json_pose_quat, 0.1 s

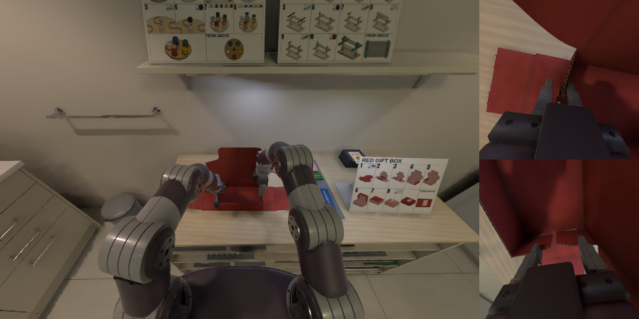R 544 -116 87, 1 -1 -100, 100 1 1, 69. L 550 129 54, 45 9 -89, 2 -100 -9, 26. Base. Camera 24 0 796, 72 0 -69, -1 -100 0
{"right": {"position": [0.544, -0.116, 0.087], "rotation": [0.006, 0.704, 0.710, 0.002], "gripper": 0.069}, "left": {"position": [0.550, 0.129, 0.054], "rotation": [0.044, -0.972, -0.001, -0.231], "gripper": 0.026}, "base": [0.000, 0.000, 0.000]}

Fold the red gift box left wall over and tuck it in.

{"right": {"position": [0.542, -0.117, 0.077], "rotation": [0.002, 0.705, 0.710, 0.000], "gripper": 0.070}, "left": {"position": [0.541, 0.132, 0.100], "rotation": [0.044, -0.973, -0.001, -0.226], "gripper": 0.010}}
